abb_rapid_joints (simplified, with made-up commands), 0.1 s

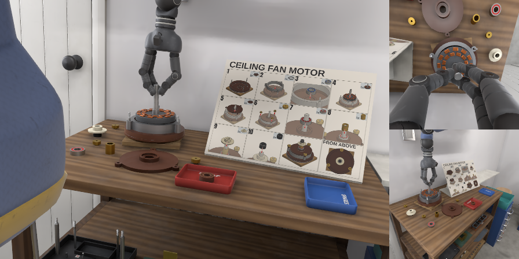R joints 110 14 -118 82 -69 26 64, 856 -14 166, -7 4 -100, -5 100 4, 0, tips 0 -10 175, 15 13 179, -15 2 176. Torso joints 683. Base. Camera -189 -428 350, 93 26 -26, 29 -96 7
MoveAbsJ [110.1,14.4,-117.7,82.4,-69.5,26.1,64.5], v10, fine, tool0;
g_MoveTo 0.0;
Set_thumb [0.0,-9.7,175.3];
Set_index [15.2,13.1,179.0];
Set_middle [-15.2,2.4,175.7];
Set_torso [683.0];
Set_base [0.0,0.0,0.0];

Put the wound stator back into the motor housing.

MoveAbsJ [109.8,14.5,-117.7,82.4,-69.3,25.9,64.5], v20, fine, tool0;
Set_thumb [0.0,5.2,167.7];
Set_index [15.2,-4.6,171.0];
Set_middle [-15.2,-6.2,171.6];
